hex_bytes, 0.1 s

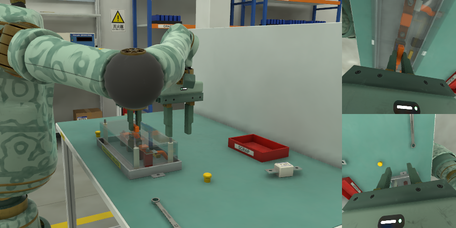R 19 221 787, 0 100 0, -89 0 -45, 42. L -120 286 1062, 0 100 0, 89 0 46, 13. Base. Camera 392, 0 22 97, 100 0 0

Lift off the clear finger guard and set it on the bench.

8008008008008008009D37FF8037E2800800800FEE800800800
